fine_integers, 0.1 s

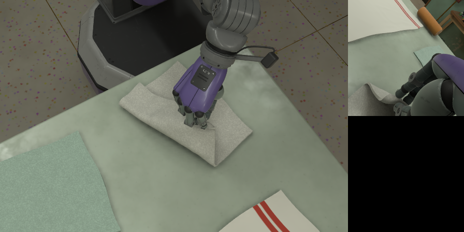R 713 -267 96, 1 0 -100, 39 -92 1, 4, tips 15 37 122, 24 56 122, 7 55 123, -8 30 75, -18 31 67. Camera 1134 -554 1052, -42 22 -88, 50 86 -2
71330,-26734,9594,30730,6252,105,382,1532,3695,12201,2388,5616,12153,679,5538,12288,-807,3015,7524,-1755,3144,6714

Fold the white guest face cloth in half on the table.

71460,-23195,10212,31114,3959,-50,140,1566,3894,12144,2368,5498,12172,579,5346,12292,-907,3115,7624,-1729,3193,6863
